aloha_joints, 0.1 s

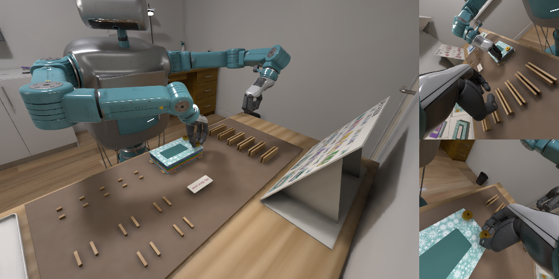R joints 104 18 -91 88 110 -58 -36, 494 46 862, 0 -1 -100, -18 98 -1, 17, tips 14 30 124, 25 61 126, 6 62 125. L joints 111 50 -88 76 125 -81 -64, 572 257 942, 0 0 -100, -1 100 0, 2, tips 18 -35 106, 18 -59 108, 6 -44 74. Torso joints 174. Base. Camera 932 -350 1230, -59 62 -52, 71 70 4
[1.943, 0.878, -1.530, 1.319, 2.186, -1.420, -1.119, 0.02, 0.018, -0.035, 0.106, 0.018, -0.059, 0.108, 0.006, -0.044, 0.074, 1.816, 0.306, -1.596, 1.535, 1.920, -1.004, -0.633, 0.17, 0.014, 0.030, 0.124, 0.025, 0.061, 0.126, 0.006, 0.062, 0.125, 0.174, 0.000, 0.000, 0.000]

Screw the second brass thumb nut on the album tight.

[1.944, 0.877, -1.530, 1.319, 2.185, -1.421, -1.119, 0.02, 0.018, -0.035, 0.106, 0.018, -0.060, 0.108, 0.006, -0.044, 0.074, 1.905, 0.371, -1.710, 1.731, 1.656, -0.807, -0.048, 0.01, 0.016, 0.041, 0.122, 0.023, 0.053, 0.124, 0.006, 0.057, 0.123, 0.174, 0.000, 0.000, 0.000]
